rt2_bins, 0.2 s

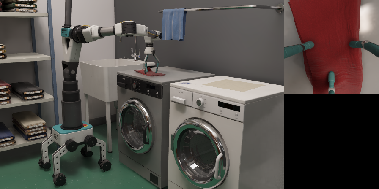R 528 -386 867, 1 0 -100, -74 68 -1, 92, tips 0 -53 200, 46 26 199, -44 25 200. Base. Camera -953 -2277 1242, 58 78 -23, 80 -60 0

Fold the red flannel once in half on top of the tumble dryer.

0 128 139 128 128 128 129 120 128 128 128 128 129 128 128 128 128 128 128 128
